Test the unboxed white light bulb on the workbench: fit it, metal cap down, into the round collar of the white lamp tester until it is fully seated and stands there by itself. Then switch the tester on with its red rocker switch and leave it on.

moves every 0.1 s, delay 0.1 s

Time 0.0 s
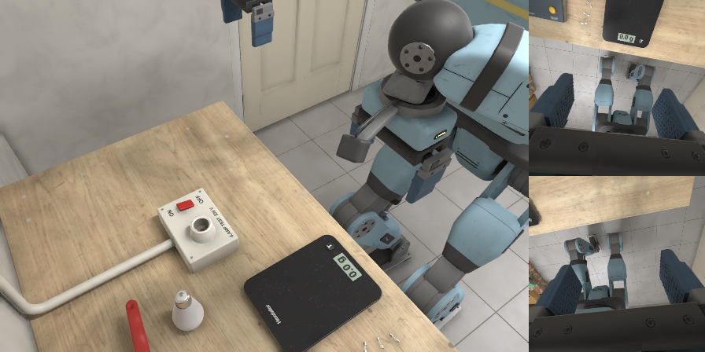C548 R490602435500600500446500584094e484594527 L539601344500600500446500584094e625572296

hold
L496504499
L489509499499499501495
L480516498499499502500
L471523496498499503492
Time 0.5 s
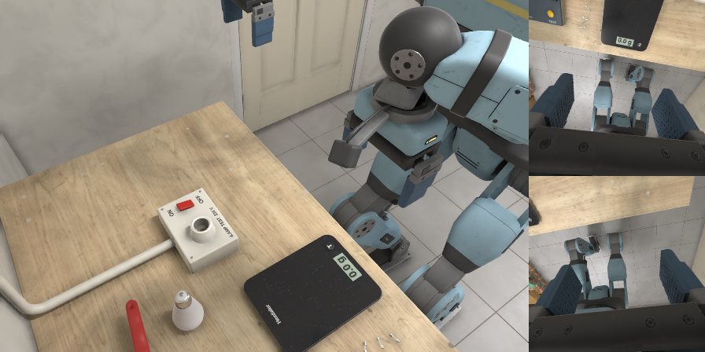C548 R490602435500600500446500584094e484594527 L534605344498600499445500583089e622573297

L466528494497498503500
L463531495497498504496
L461533496497498504500
L461535496497498504496e474513512
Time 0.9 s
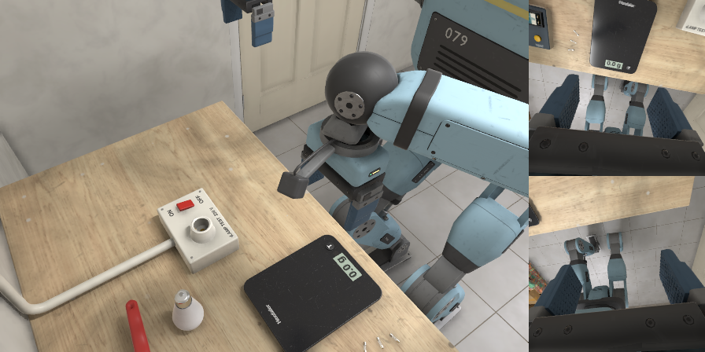C548 R490602435500600500446500584094e484594527 L518619342494600495442501582082e611579301

L459536495497498504500e473514514
L458535494497498504496e472516516
L458534495497498504500
L458532497497498505497
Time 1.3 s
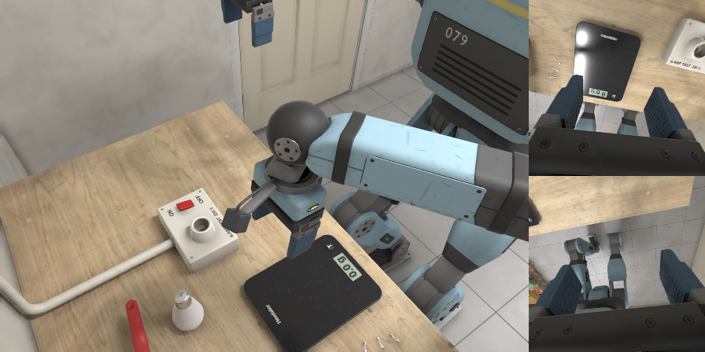C548 R490602435500600500446500584094e484594527 L499634340489599491440501580074e598586309

L459533498497498505500
L460533498497498504496
L462531497497498504500
L464529497497498504500
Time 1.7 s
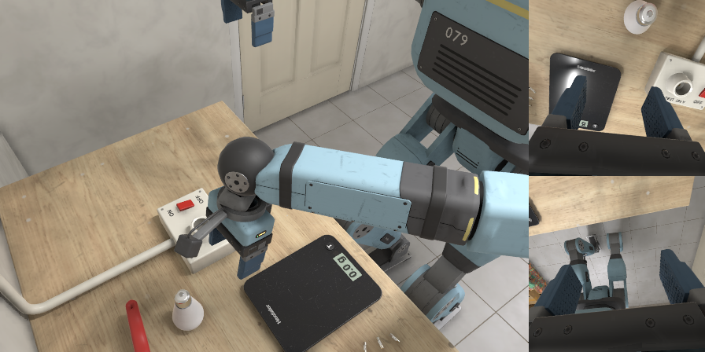C548 R490602435500600500446500584094e484594527 L482649339484598486437501578067e586595319

L471523498498499504500
L480516499498499503500
L489508499
L496503500500500501503
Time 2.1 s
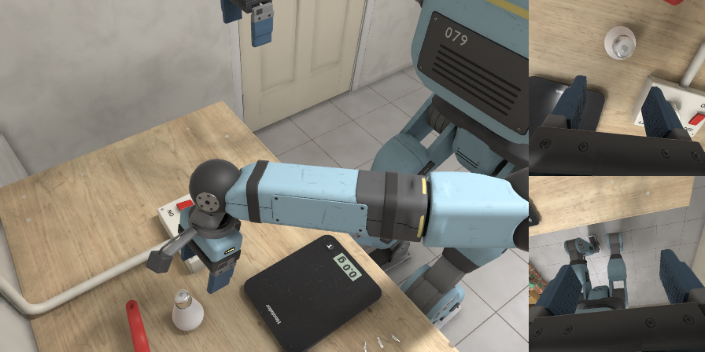C548 R490602435500600500446500584094e484594527 L472656338481597483436501577067e579600327

L499500500500500501500
hold
L500499500500500500496
hold
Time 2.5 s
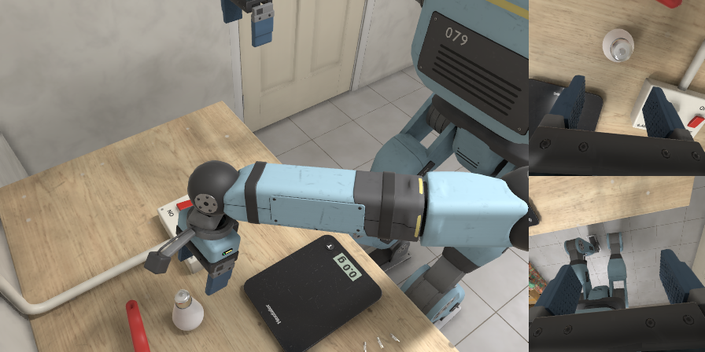C548 R490602435500600500446500584094e484594527 L472656338480597483436500577070e579600327

hold
hold
L495506497
L490512493500500500494
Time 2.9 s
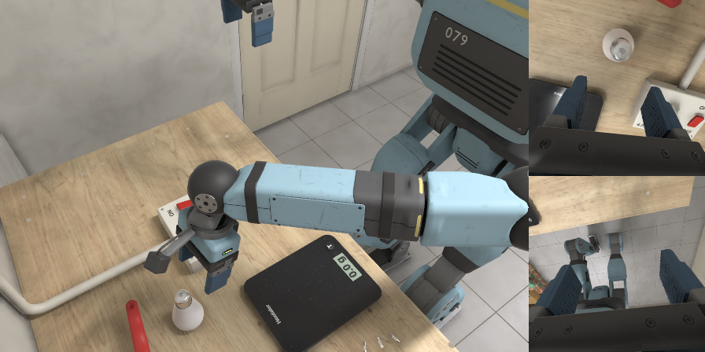C548 R490602435500600500446500584094e484594527 L471657338480597484436500577066e578601328

L487517488
L486518486
L488518487
L490515491
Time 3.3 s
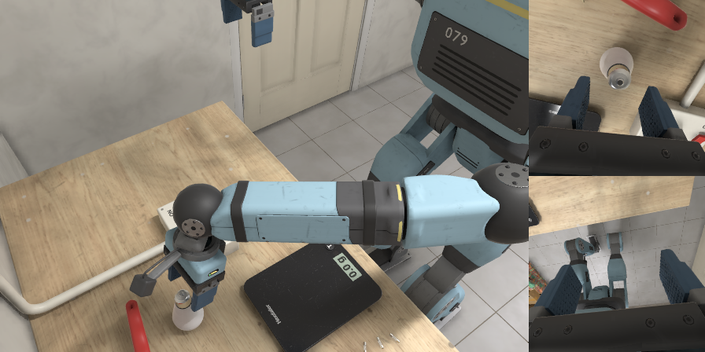C548 R490602435500600500446500584094e484594527 L465665332480597484436500577060e574607336

L494508496
L498502499499500501503
L500500500
L500500499500500500460
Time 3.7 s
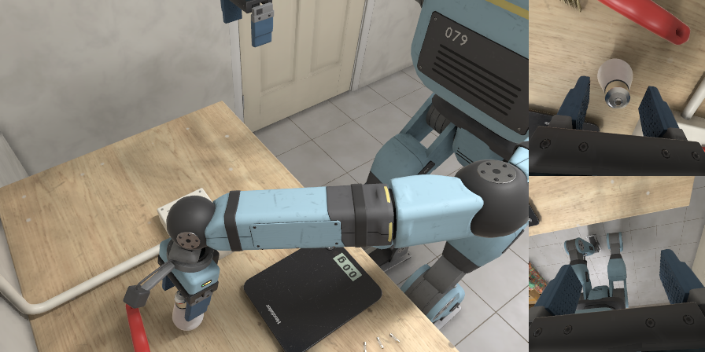C548 R490602435500600500446500584094e484594527 L464667331480596483436500577063e573609338

L500500500500500500460
L500500501500500500460
L500500500500500500460
L500500500500500500475
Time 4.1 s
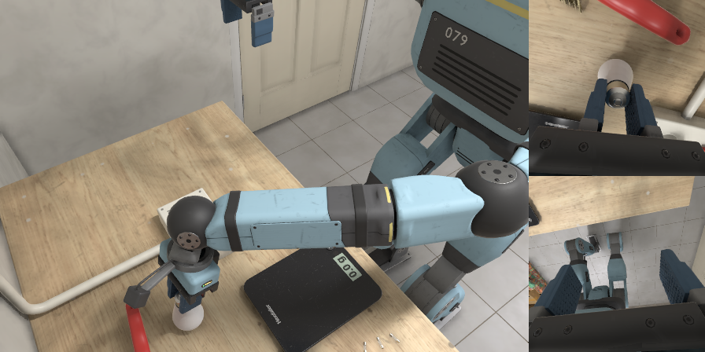C548 R490602435500600500446500584094e484594527 L464667331480597483436500577025e572609338

hold
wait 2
L499492501503500500500
L498484502507500500500
L500480503511500501500
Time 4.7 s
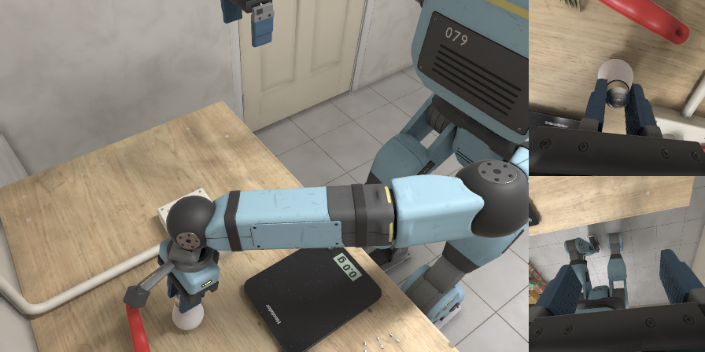C548 R490602435500600500446500584094e484594527 L464665331480597486436497577025e572608338

L502481505514500501500
L503484506516500501500
R500500499 L503489508517500501500
R499501496498500500500 L504491509518500501500
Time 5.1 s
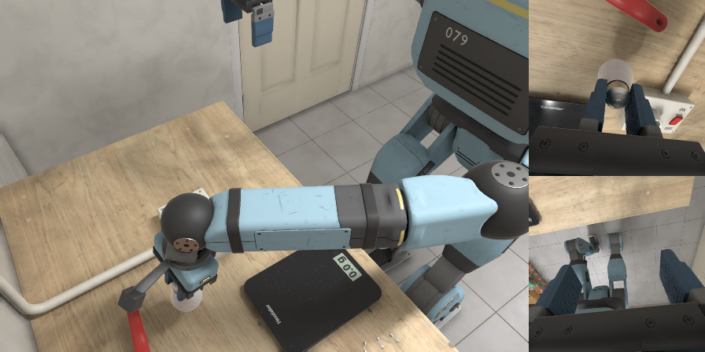C548 R490602435500600500446500584094e484594527 L464657334479597508436480574025e574607334

R497503493496500500500e501496502 L504491510518500501500
R496504489494500500500e502492504 L504491509518500501500
R496504485491500499500e501497502 L504491510518500501500
R496505482489500499500e499506500 L504491509518500501500
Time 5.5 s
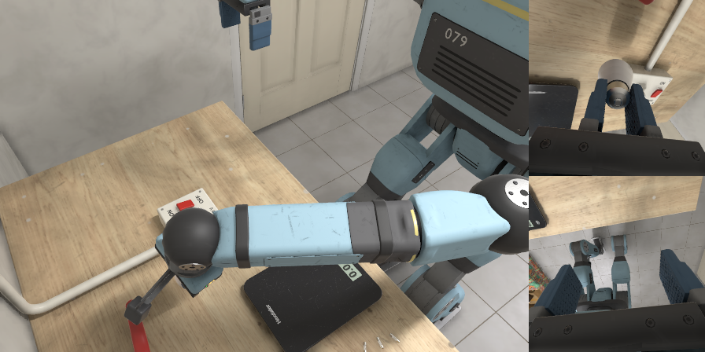C548 R489603432500600494446505584094e484593528 L466653338477592531436462567025e576610332

R495508480488500499500 L504491509518500501500
R494509478487500499500 L504493509518500501500
R493508477486500500500 L504493509518500501500
R493507477486500500500 L504492509518500501500
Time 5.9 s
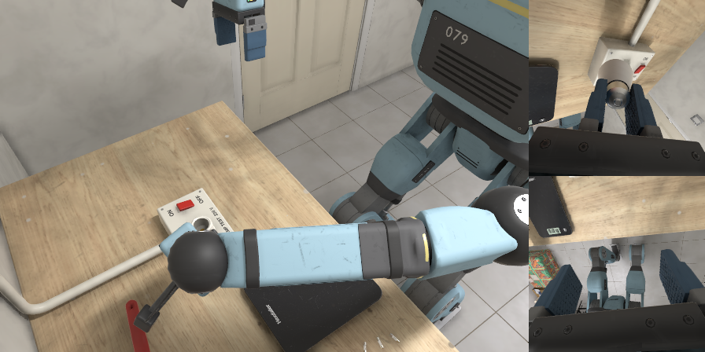C548 R486607422502597474446523581094e484598527 L468649342476578558437442552025e579615329

R494507477487500499500e498519495 L504492509518500501500
R494507477487500499500 L503490508517500501500
R494508477486500499500 L503491507518500501500
R495507477486500500500 L504490508518500501500
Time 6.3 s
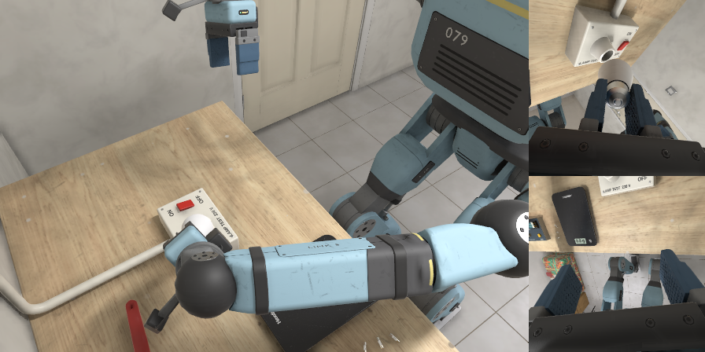C548 R483610411503589455446539575094e483606525 L470645346475559577438429534025e580620329

R495507477487500500500 L505491508518500501500
R495507477487500499500 L505490507518500502500
R495507477486500499500 L504490507518500502500
R494506477486500499500 L504490508518501501500
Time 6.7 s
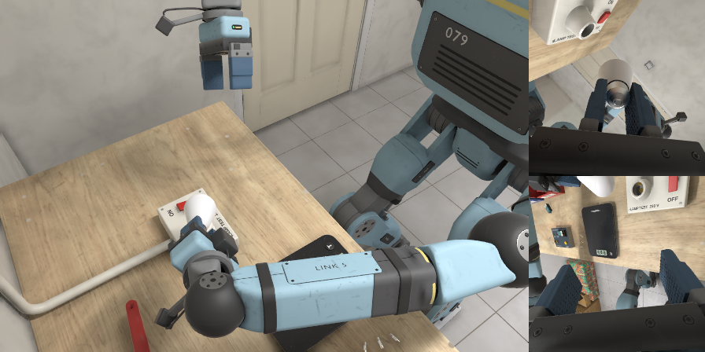C548 R481613401503578438447554565094e483613523 L472641349474535590439421513025e582627328

R494505478486500499500 L504490509518501501500
R493506478487500500500 L504490508518500501500
R493506478487500500500 L504490506518500501500
R493505478486501499500 L505490505518500501500
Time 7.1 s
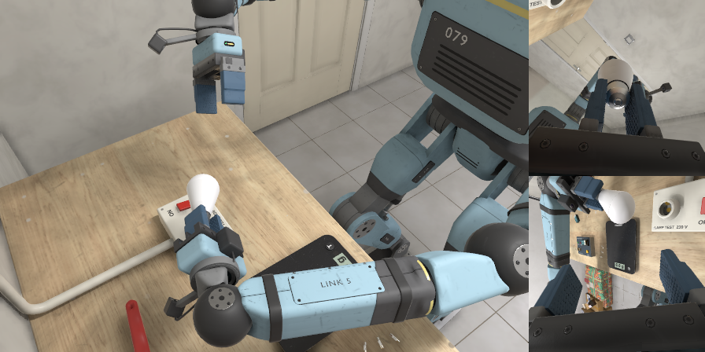C548 R478616391504564423447567552094e484621520 L474636353474509596440420491025e584634329

R493505479487501499500 L505490505517500501500
R495505482489500499500 L505491504517500501500
R497504485490500500500 L503491504516500501500
R498503489492500500500 L502493505512500501500
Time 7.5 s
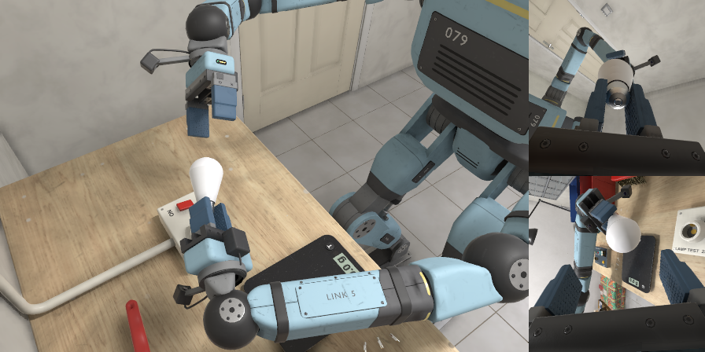C548 R475618382505548413448576539094e485628516 L476632354474483595441425471025e586642331

R498502492495500500500 L502495504508500501500
R499502496
R500501499499500500500
hold
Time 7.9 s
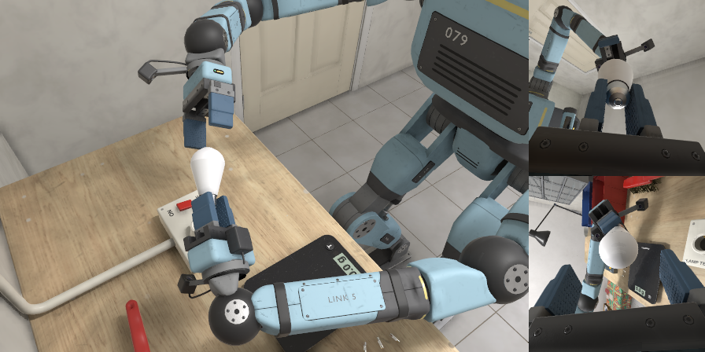C548 R475619379505543410448578534094e486630515 L476630356474473593442427463025e586645332

hold
R500504493500500500497
R501508485501500500489
R502513476
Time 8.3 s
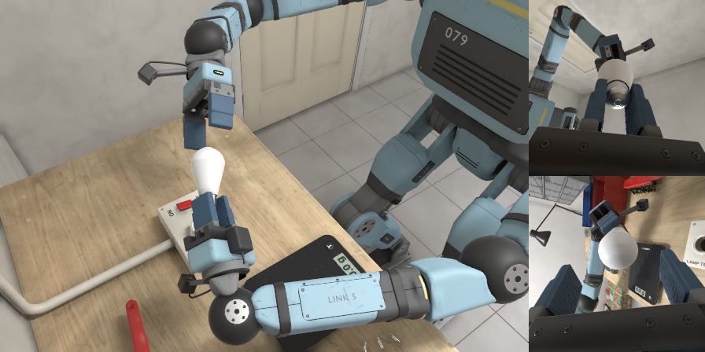C548 R475620378505542409448578534094e486631514 L476630356474474593442427463025e586645332

R502515471500500500487
R502513474500500500500
R501509481
R501504490
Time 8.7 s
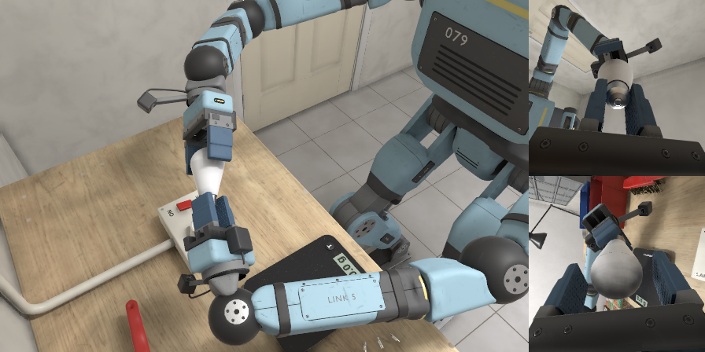C548 R475626366505543410448578534078e486633502 L476630356474474593442427463025e586645332

hold
hold
R500500500500500500460
R500500500500500500460
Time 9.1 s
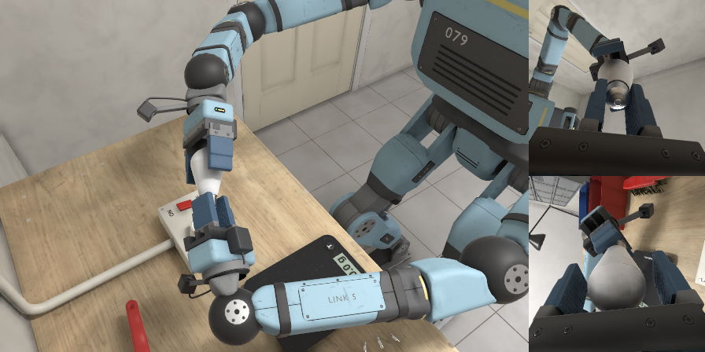C548 R476627364505543410448578534078e486633501 L476630356474474593442427463025e586645332

R500500500500500500460
R500500500500500500460
R500500500500500500490
R500500500500500500490
R500500500500500500490
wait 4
L500500500500500500531
hold
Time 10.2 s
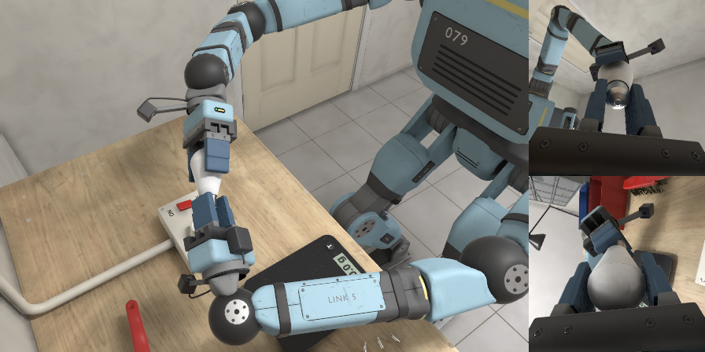C548 R476627364505543410448578534055e486633501 L476630356474474593442427463025e586645332

hold
hold
hold
hold
R499499503501500500500 L500501497500500500505
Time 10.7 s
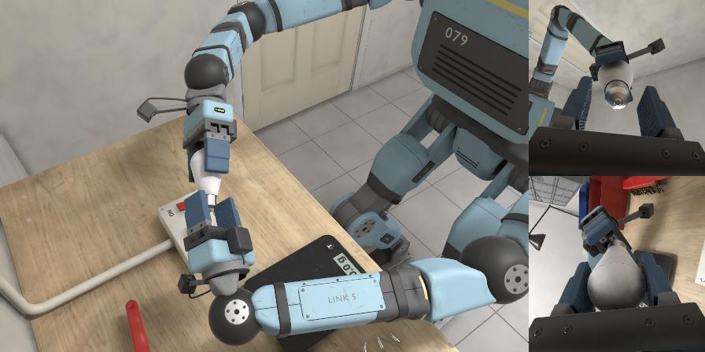C548 R476627364505543410448578534055e487633501 L476630356474474593442427463056e586645332

R498497508502500500500 L501504491
R497500509506500500500 L503504482500500500514
R496507505511500500500 L506501473
R496513502515500501500 L509491473500500500514
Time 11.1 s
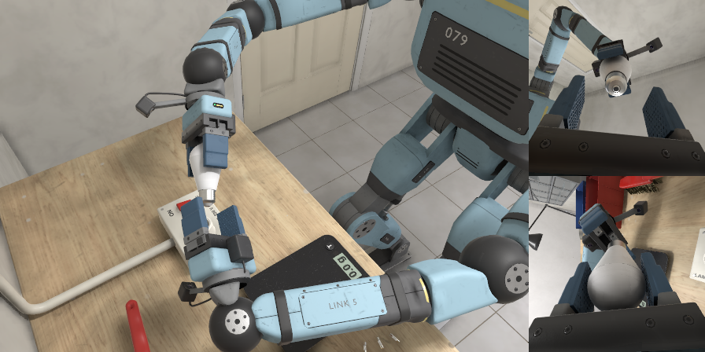C548 R475627367505549413448576540055e486630502 L477631350474474593442427463075e586643331

R496515501517500501500 L510476482
R496515502518500500500 L510470492500500500505e511495483
R496514503518500501500 L509477497e510497486
R495515504518499501500 L506487499e507500492
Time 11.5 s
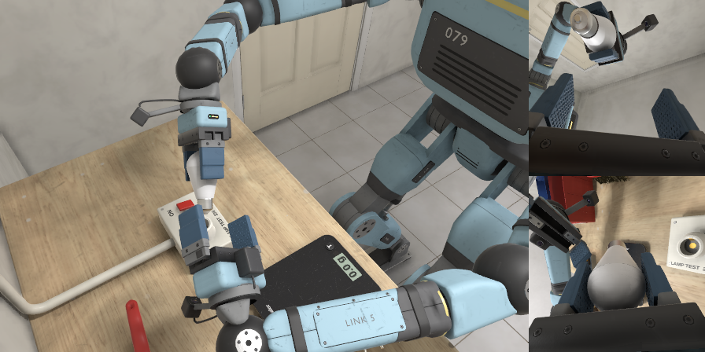C548 R473634368505570429448563558055e484623496 L481622343474474593442427463094e591641324

R495515503518499501500
R495515503518500501500
R495513504518500501500 L500500500
R495513504518500500500
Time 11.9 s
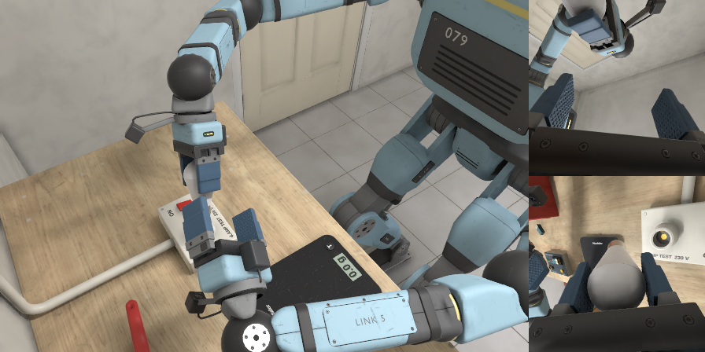C548 R470640369504587450446544572055e485617488 L482619343474474593442427463094e591641323

R495513502518500500500
R495514501518500501500
R495513502518500501500
R496512503517500501500
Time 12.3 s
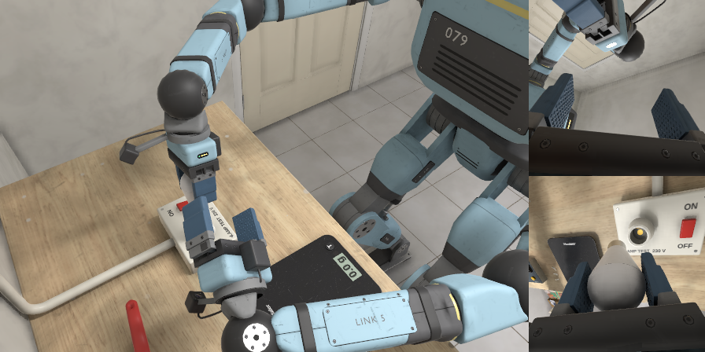C548 R468646370504597476446522581055e487612477 L482619343474473593442427463094e591641323

R496511503516500501500
R497511502513500501500
R499509501510499501500
R499505501506500501500
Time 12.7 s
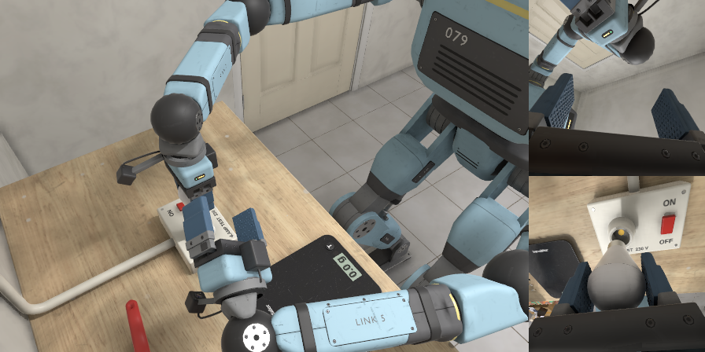C548 R467651372503600498446503584055e490610468 L482619343474473593442427463094e591641323

R500502501502500500500
hold
hold
hold
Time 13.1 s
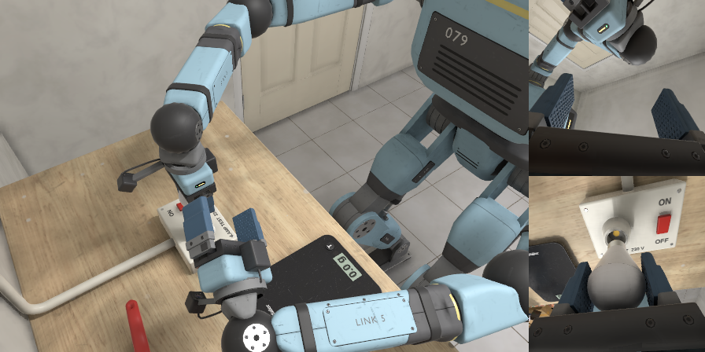C548 R467652372503600502445500584055e490610468 L482619343474474593442427463094e591641323

R500506499
R499512499
R500515500
R501514500
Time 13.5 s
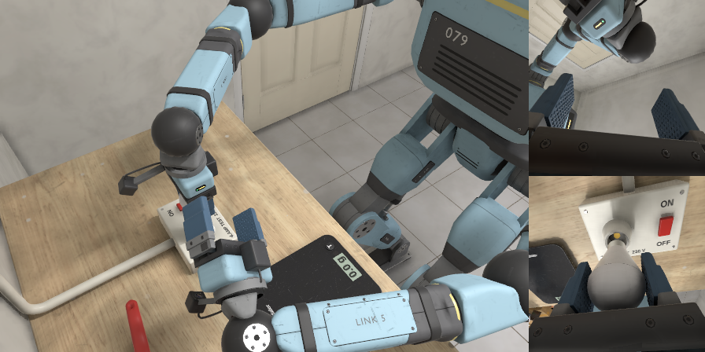C548 R466656372503600502446500584055e490612468 L482619343474473593442427463094e591641323

R501513500
R501512500
R501511500
R500509500
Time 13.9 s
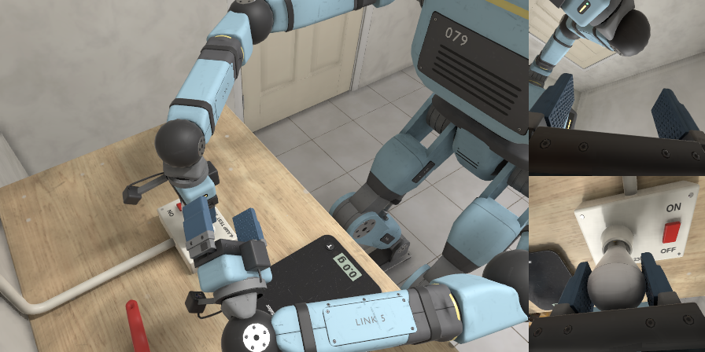C548 R467661372503600502446500584055e491614468 L482619343474474593442427463094e591641323

R500506500
hold
hold
R500507500501500499521
hold
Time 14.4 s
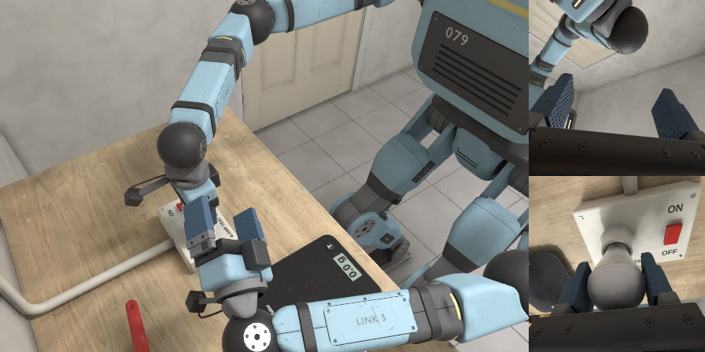C548 R467662372503600502446500584055e491615467 L483619343474474593442427463094e591641323

hold
hold
R501494500499500500500 L501499500
R501485499498500500500
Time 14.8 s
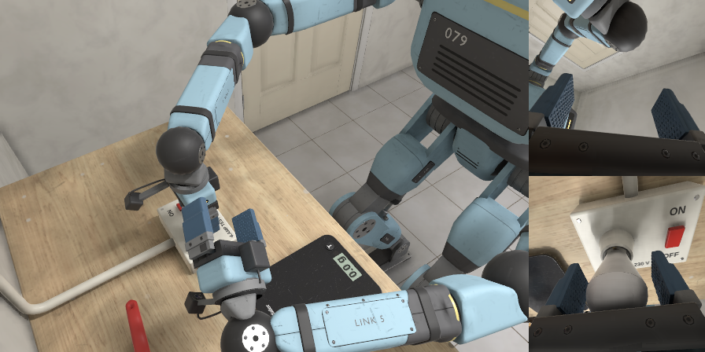C548 R467664372504600502446500584076e491615468 L482620343474473593442427463094e591641323

R498475501496500498500
R494465505494500496500
R486468513490500495500
R476485522487500493500
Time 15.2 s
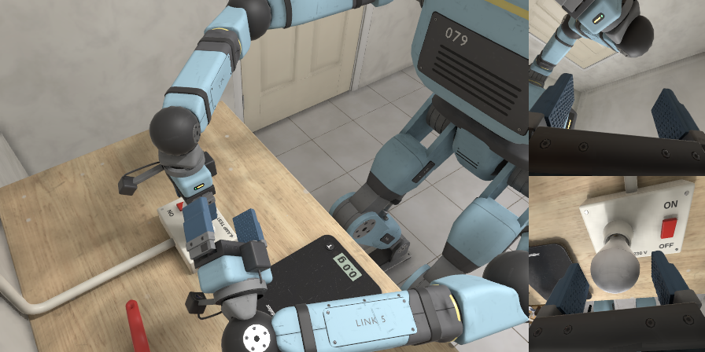C548 R466653373506600497446506584076e489611471 L482620343474473593442427463094e591641323

R469501528485501491460
R469508529484501491460
R475515523486500493460
R485526513490500495460
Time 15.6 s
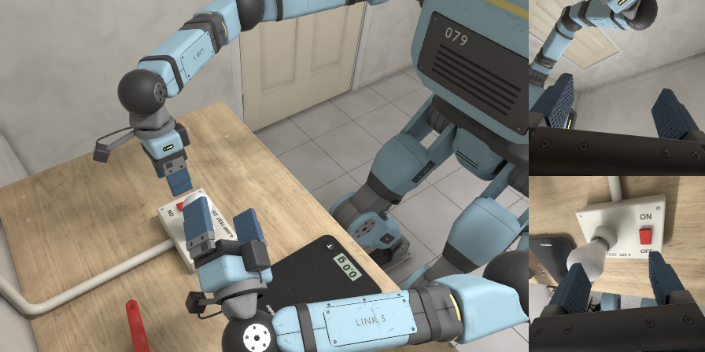C548 R453651385519594472449534579048e485619490 L482620343474474593442427463094e591641323

R495536502494500496462
R501539494
R504536491
R504529493
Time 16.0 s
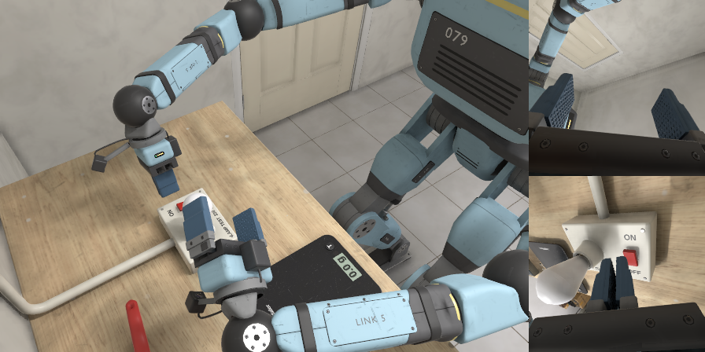C548 R451665386524591465451542576000e486626491 L482619343474474593442427463094e591641323

R503521496
R502516499
R501510500
R502506500
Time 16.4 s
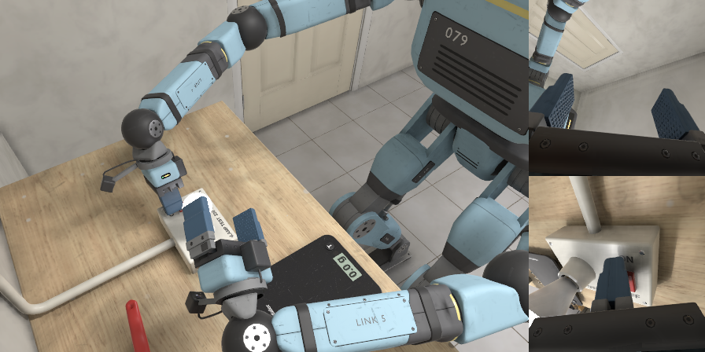C548 R452675384523591465451542576000e487630489 L483619343474474593442427463094e591641323

hold
R501504499500500500500
hold
R500501501
R499495503
R496485507500500500514
